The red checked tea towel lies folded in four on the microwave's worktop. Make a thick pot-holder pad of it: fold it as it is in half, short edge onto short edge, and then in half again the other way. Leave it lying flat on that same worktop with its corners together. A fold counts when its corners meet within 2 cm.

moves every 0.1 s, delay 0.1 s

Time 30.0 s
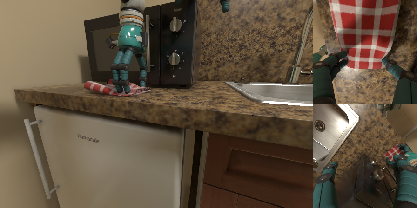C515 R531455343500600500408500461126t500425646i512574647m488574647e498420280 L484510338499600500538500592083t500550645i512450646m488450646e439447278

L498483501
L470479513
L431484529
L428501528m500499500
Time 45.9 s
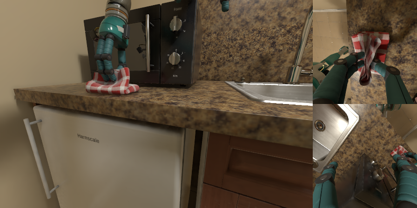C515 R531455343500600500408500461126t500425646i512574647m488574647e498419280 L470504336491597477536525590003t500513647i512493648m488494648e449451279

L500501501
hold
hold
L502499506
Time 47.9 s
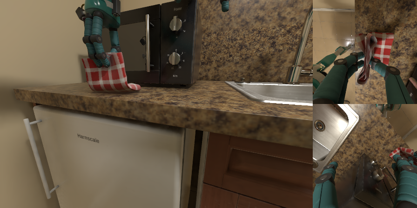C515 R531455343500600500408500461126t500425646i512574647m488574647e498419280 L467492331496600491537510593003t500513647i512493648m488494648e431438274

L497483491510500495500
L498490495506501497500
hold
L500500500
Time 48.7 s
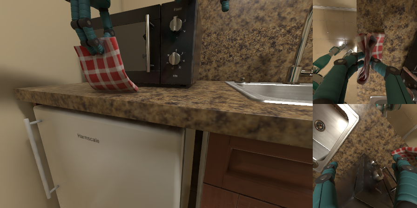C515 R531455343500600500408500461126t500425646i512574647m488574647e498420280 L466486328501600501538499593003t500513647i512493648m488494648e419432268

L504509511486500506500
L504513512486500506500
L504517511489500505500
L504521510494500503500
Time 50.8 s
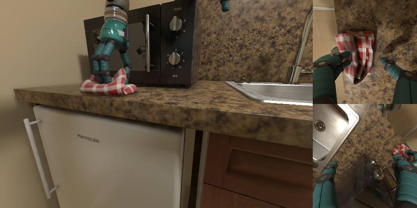C515 R531455343500600500408500461126t500425646i512574647m488574647e498420280 L471505340495599489537512592073t500547645i512456647m488457647e442449279

L501502502504500498500
L501503502504500498500i500501500
L501502502504500498500
L501501502504500498500
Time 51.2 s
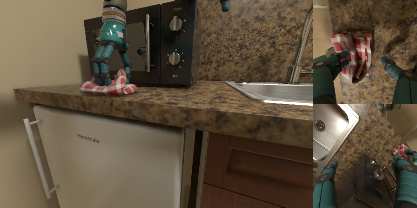C515 R531455343500600500408500461126t500425646i512574647m488574647e498419280 L471507341498600495537505593076t500547645i512454646m488454646e437447278

L501498503504500498500
L501490502503500499500
L500480501i500501501
L498470497
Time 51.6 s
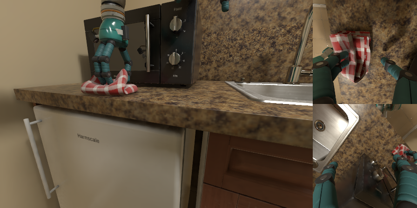C515 R531455343500600500408500461126t500425646i512574647m488574647e498420280 L472504342500600500537501593076t500547645i512454646m488454646e434446277

L497466492
L495471487
L494478485
L497488491
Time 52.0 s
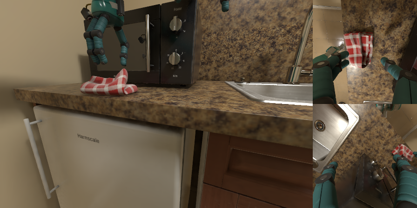C515 R531455343500600500408500461126t500425646i512574647m488574647e498420280 L470491338500600500537500593075t500547645i512455647m488454646e432439275

L499496497
hold
hold
L493507500503501499500t500505500i500495499m500496500
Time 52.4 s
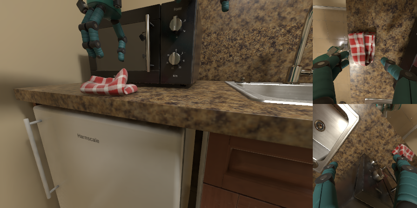C515 R531455343500600500408500461126t500425646i512574647m488574647e498420280 L470489336500600500537500593075t500547645i512455647m488454646e430436273

L486514500507501498500t500513500i500487499m500487500
L483520500509500496500t500513500i500486499m500487500
L486522500509501496500i500490500
L491524499507501497500e477505492
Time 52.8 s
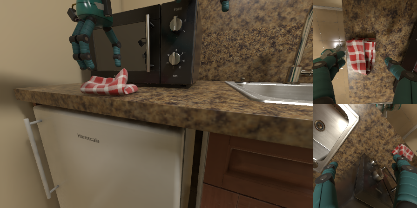C515 R531455343500600500408500461126t500425646i512574647m488574647e498420280 L464495337504599510537490592098t500558646i512443646m488443647e420437270

L495525499504500498500
L497526500
L498527500
L500524500
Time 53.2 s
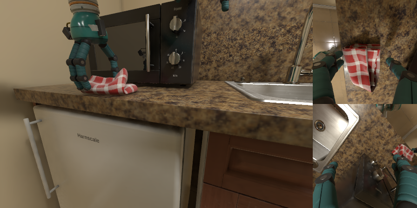C515 R531454343500600500408500461126t500425646i512574647m488574647e498419280 L462506337506599515538484591102t500560646i512441647m488441646e413440269

L500518500
L500516499
L500515500
Lm500499501
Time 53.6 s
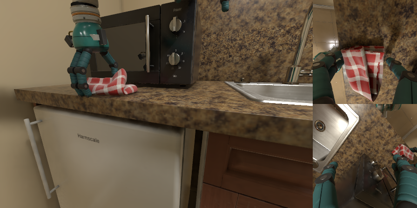C515 R531455343500600500408500461126t500425646i512574647m488574647e498420281 L462509337505599513538486591102t500560646i512441646m488442646e413443270

hold
L500513500502500499500m500498502
L500507501497500501500i500499502
L500501503492500503500
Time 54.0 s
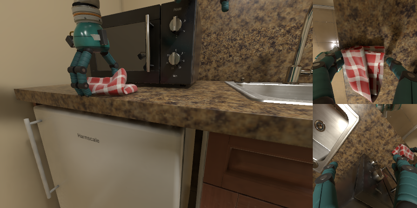C515 R531455343500600500408500461126t500425646i512574647m488574647e498420281 L462509337504599511539489592101t500560646i512442646m488443646e414443271

L500498504489499505500
L501494504488499506500m500498500
L502494502489500505500i500501499m500500499
L502497502491500504500m500501499
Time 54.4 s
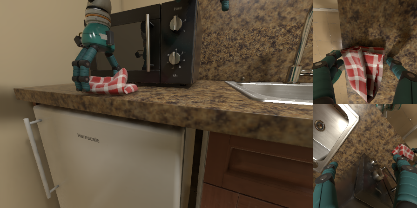C515 R531454343500600500408500461126t500425646i512574647m488574647e498419280 L462508338496600493538508592103t500560646i512440648m488440648e426446276

L500499501495500502500
L500500500
L500500500500500500500
hold
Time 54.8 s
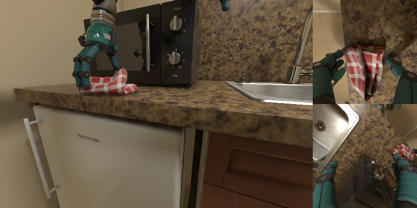C515 R531454343500600500408500461126t500425646i512574647m488574647e498419280 L462508338494599486538515591102t500560646i512441647m488441647e434448278

hold
L500500501t500496500i500504500m500504500
L500500502501500500500t500488500i500512500m500512500
L501501502i500512500m500512500
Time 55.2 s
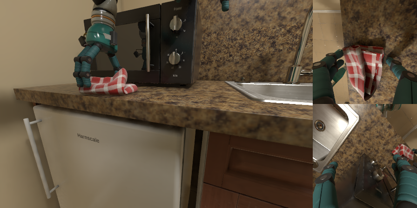C515 R531454343500600500408500461126t500425646i512574647m488574647e498419280 L462508338494599486538515591099t500559646i512443646m488442647e434448278

L501501502t500491500i500512500m500512500
L501500503t500495500i500505500m500505500
L501500503499500500500t500496500i500505500m500505500
L502501502t500495500i500505500m500505500
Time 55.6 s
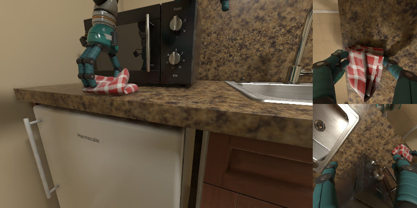C515 R531454343500600500408500461126t500425646i512574647m488574647e498419280 L463508339494599487538515591076t500548646i512454647m488454647e435449278

L501501502t500504500i500502500m500502500
L501500502499500500500t500499500i500505500m500505500
L501500502t500495500i500508500m500508500
L501501503t500491500i500509500m500509500
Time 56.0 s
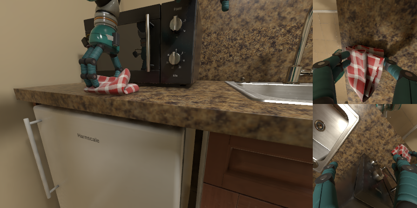C515 R531454343500600500408500461126t500425646i512574647m488574647e498419280 L463508340494599485538516591072t500547646i512458647m488458647e438450279

L501501503499500501500t500491499i500509499m500508499
L501501502t500493499i500508499m500507499
L501501502m500506499
Li500505500m500504500
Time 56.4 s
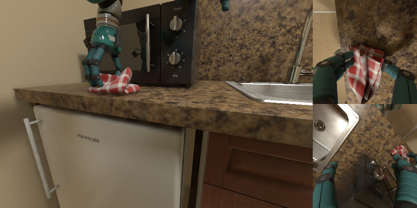C515 R531454343500600500408500461126t500425646i512574647m488574647e498419280 L463508341493599484537517591054t500538645i512467646m488467646e442452280

Lm500503500
hold
L500500500
hold
Lt500500501
Lm500501501
L500501500503500499500
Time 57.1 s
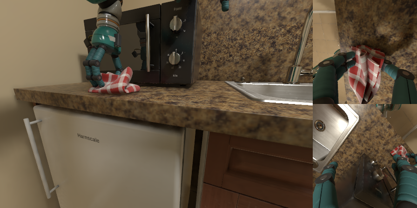C515 R531454343500600500408500461126t500425646i512574647m488574647e498419280 L464508341493599484538517591050t500537645i512470646m488470646e442452280

L499503499508500497500
L498504498511500495500
L499504498512500495500
L500504499509500496500
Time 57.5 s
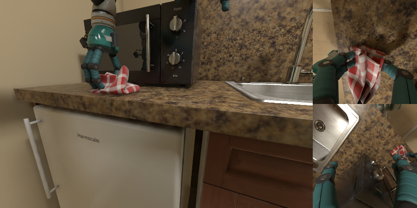C515 R531454343500600500408500461126t500425646i512574647m488574647e498419280 L463509341498600496538505592050t500537646i512470646m488470647e432448278

hold
L500506501
hold
hold
hold
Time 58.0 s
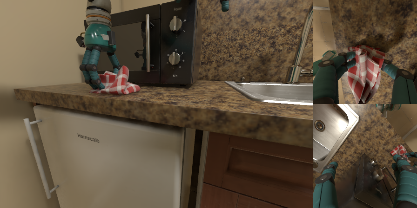C515 R531454343500600500408500461126t500425646i512574647m488574647e498420281 L463508341500600501538499592049t500537646i512470646m488471646e425446275

L501507502t500501500i500499501m500498501
L502508503t500506500i500492501m500491501
L502508504t500511500i500484501m500484501
L502508504t500512500i500482501m500482501
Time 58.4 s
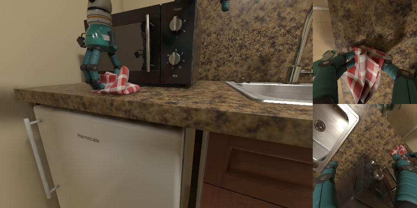C515 R531454343500600500408500461126t500425646i512574647m488574647e498420281 L464508341500600501538499592055t500540646i512467646m488467646e426446276

L501507504i500483500m500483501
L501503504i500488499m500488499
L501501503i500492499m500492499
L501499503
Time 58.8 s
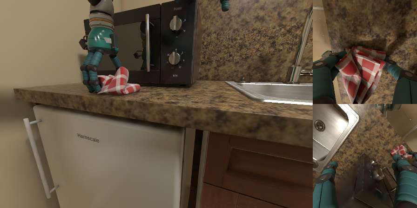C515 R531454343500600500408500461126t500425646i512574647m488574647e498419280 L464510342500600501538499592084t500550646i512449646m488449647e427447276

L501498504i500501500m500501500
L501498504i500504501m500504501
L501497502
L500495501i500501501m500502501
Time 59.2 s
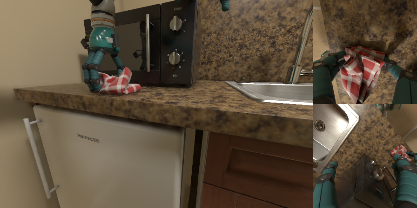C515 R531454343500600500408500461126t500425646i512574647m488574647e498419280 L465509344500600501538499592084t500550646i512448646m488448646e429448277

L500487500t500496500i500503500m500503500
L500478499499499500500t500492500i500505500m500505500
L500474498499492500500t500491500i500507500m500506500
L500475496499485501500t500493500i500506500m500506500
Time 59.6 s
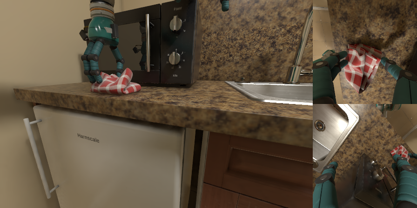C515 R531454343500600500408500461126t500425646i512574647m488574647e498419280 L465502344500600501536499593076t500545646i512452647m488452647e430445276

L500480496499477501500t500506500i500498500m500498500
L501487497499471500500
L502491497500468500500
L502492496500468500500
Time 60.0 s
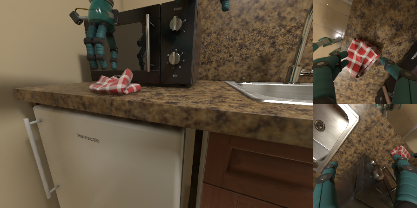C515 R531454343500600500408500461126t500425646i512574647m488574647e498419280 L465494342500600500500500600078t500548646i512453647m488452647e432440275

L502492496500468500500e502488496
L503493496500468501500
L504495496500468501500t500501500
L504497496500468500500
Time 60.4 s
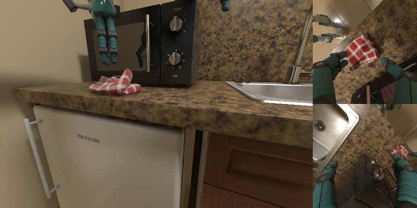C515 R531455343500600500408500461126t500425646i512574647m488574647e498419280 L466491340499600500459500591081t500549646i512452647m488451647e432436274

L504497497500469500500
L505497497500470500500
L505499497500473500500
L504500497500479500500
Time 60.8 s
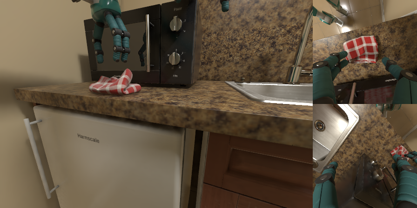C515 R531455343500600500408500461126t500425646i512574647m488574647e498420280 L468490339499600500419499559081t500550646i512452647m488451647e433433273

L502500499500488500500
hold
hold
L498505491500498500500
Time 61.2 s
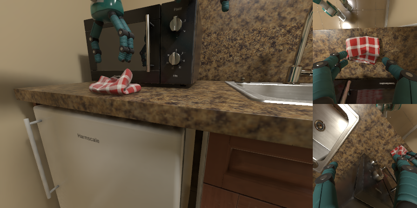C515 R531455343500600500408500461126t500425646i512574647m488574647e498420280 L469490338500600500411500546081t500550646i512452647m488451647e434432272

L496512483500494500500
L495522481500491500500
L496530484500490500500
L498532492
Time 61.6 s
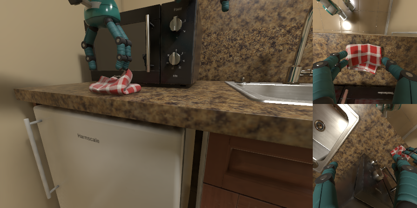C515 R531455343500600500408500461126t500425646i512574647m488574647e498420280 L468497332499600500407499537081t500550646i512452647m488451647e428431270

L500528499499498499500
L502523502
L501518503500500500500
L500513502
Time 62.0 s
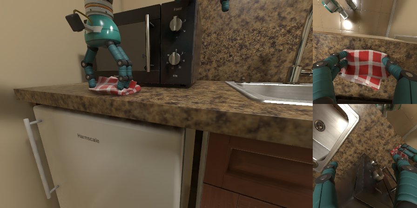C515 R531455343500600500408500461126t500425646i512574647m488574647e498420280 L468508332500600500406501533082t500550646i512451647m488450646e425435271

L499512500
hold
L498508500m500502501
L499496501i500502500
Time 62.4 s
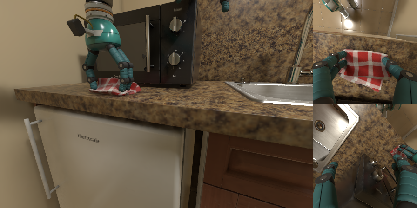C515 R531455343500600500408500461126t500425646i512574647m488574647e498420281 L468509332502600500406502533083t500550646i512450646m488450646e424436272

L500483502500501503500
L502478507500509503500i500502500m500503501
L504481511501515501500m500502501
L505499511500512501500i500500501m500500501
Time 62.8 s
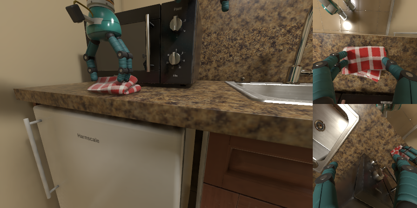C515 R531455343500600500408500461126t500425646i512574647m488574647e498420280 L468502334500600500409500541081t500550646i512451646m488452647e426434271

L504516510i500499500m500499500
L503523508
L503520507
L502515504
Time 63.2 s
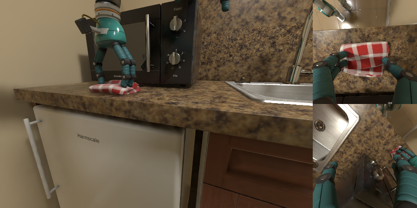C515 R531455343500600500408500461126t500425646i512574647m488574647e498420280 L470507337499600499412500548082t500550646i512451647m488451647e431439274

L501514503
L500514503
Li500500501
Lt500501500i500501501
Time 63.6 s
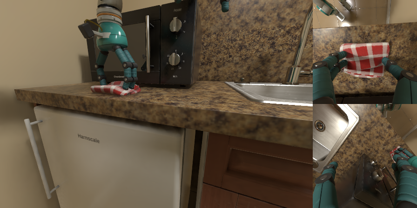C514 R531455343500600500408500461126t500425646i512574647m488574647e498420281 L470508338499600500412500548082t500549645i512450646m488450646e432440276

L500512502
L500505502
L500495502500500500500
L500483502t500501501i500501501m500501501
L500471500t500501501
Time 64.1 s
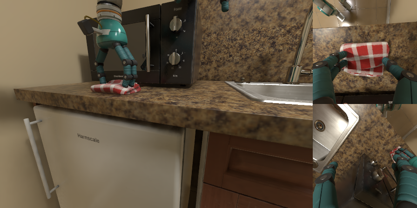C515 R531455343500600500408500461126t500425646i512574647m488574647e498420280 L470505338499600500412500548082t500550645i512451647m488450646e432440275

L499465496
L497465493
L495472491t500499500e496481491
L496480491
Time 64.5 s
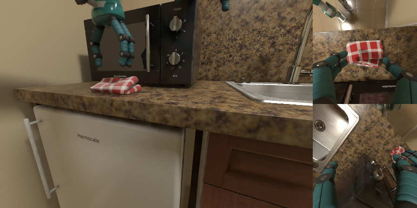C515 R531454343500600500408500461126t500425646i512574647m488574647e498420280 L470491337500600500412500548082t500551646i512452647m488451647e432433272

L498489494i500499500
hold
hold
hold
L498500501499510500500t500499500
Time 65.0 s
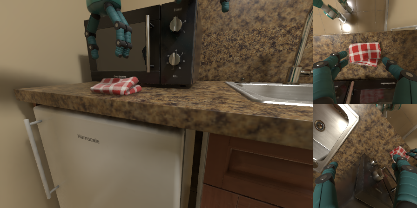C515 R531455343500600500408500461126t500425646i512574647m488574647e498420280 L469488334500600500412500548082t500550646i512451647m488451647e430429270

L496501503499520499500t500495500i500503500m500502500
L496502505498526499500t500499500i500499500m500499500
L495503505498529499500t500496500i500502500m500502500
L496504505498531499500t500500499
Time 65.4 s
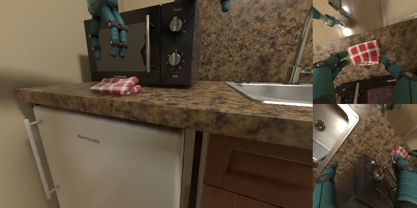C515 R531455343500600500408500461126t500425646i512574647m488574647e498420280 L467488335500600498427501568078t500547646i512452647m488452647e431432271

L495505504498531500500t500499500
L496506504498531500500t500496500i500504500m500504500
L497508504498531499500t500500501i500500499m500500499
L497509503498531499500t500496500i500503500m500503500
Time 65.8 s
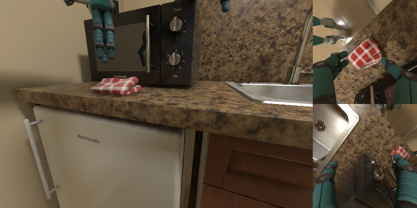C515 R531455343500600500408500461126t500425646i512574647m488574647e498420280 L466490337499600495465504594076t500546646i512453647m488453647e432436273

L496509503499531499500t500503500i500499500m500499500
L496510503499531499500m500499500
L497510503498532499500
L498511503498531499500
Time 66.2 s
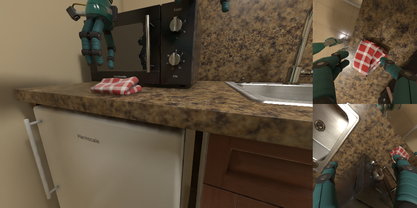C515 R531455343500600500408500461126t500425646i512574647m488574647e498420280 L464493338498600494505507600074t500545646i512454647m488455647e432440275

L498514503498529500500
L498520502499519500500
L498527502500509500500
L498526501500503500500
